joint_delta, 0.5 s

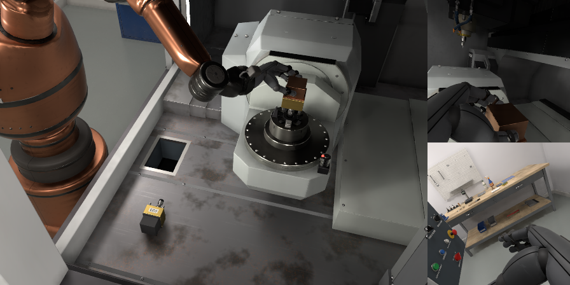R joints -12 29 -2 138 -7 -51 71, 492 -11 481, 45 85 -29, 84 -51 -18, 81, tips 13 -10 103, 18 89 104, 3 90 105, -11 90 102. L joints 77 56 16 53 68 -67 7, 111 896 390, -6 89 -46, 98 -3 -19, 38, tips 12 -20 104, 16 -72 107, 3 -69 106, -11 -69 102. Torso joints 255. Camera 862 915 917, -69 -20 -70, -27 96 0

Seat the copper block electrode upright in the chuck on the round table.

R503499500501496499502500 L499507495505491496515485t505469488i501511500m501517496r500503500
